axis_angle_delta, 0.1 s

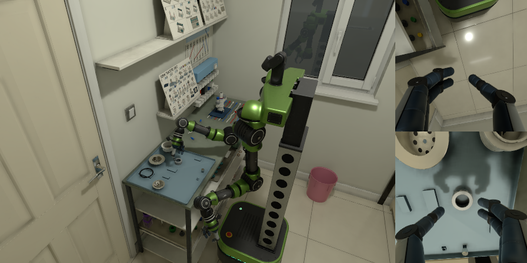R 572 118 851, 0 0 -100, -1 -100 0, 61, tips 0 -40 146, 12 39 146, -12 38 147. L 160 479 675, 0 0 -100, -94 35 0, 26, tips 0 22 146, 12 -21 146, -12 -21 146. Base. Camera -166 1298 1980, 37 -74 -56, -89 -45 0

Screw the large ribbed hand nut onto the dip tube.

right position: 0.0 0.0 -0.6; rotation: -0.69 -0.23 0.69 0.7; gripper: 6.2; index: 0.0 0.0 0.0; middle: 0.0 0.0 0.0
left position: 0.0 0.0 0.0; rotation: 1.00 0.01 -0.01 0.1; gripper: 2.6; index: 0.0 0.0 0.0; middle: 0.0 0.0 0.0
base: 0.0 0.0 0.0
